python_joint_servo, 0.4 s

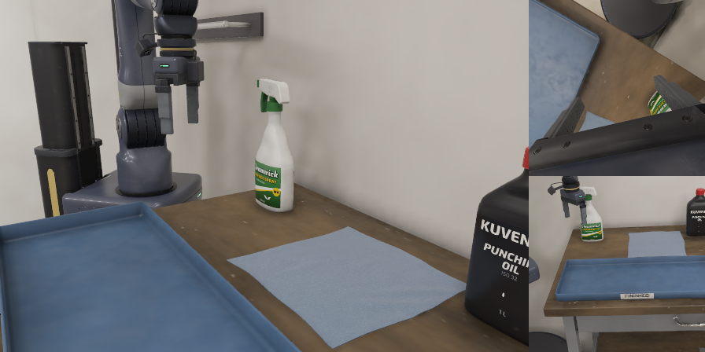R joints 49 8 91 0 81 -49, 287 -262 196, 0 0 -100, 0 100 0, 110. Torso joints 480. Camera 631 -1036 334, -22 93 -28, 97 23 0
arm.servo_j([0.857, 0.133, 1.591, 0.000, 1.417, -0.857])
arm.gripper.move(0.110)
torso.move(0.480)

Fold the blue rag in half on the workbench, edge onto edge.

arm.servo_j([0.856, 0.171, 1.567, -0.001, 1.404, -0.944])
arm.gripper.move(0.066)
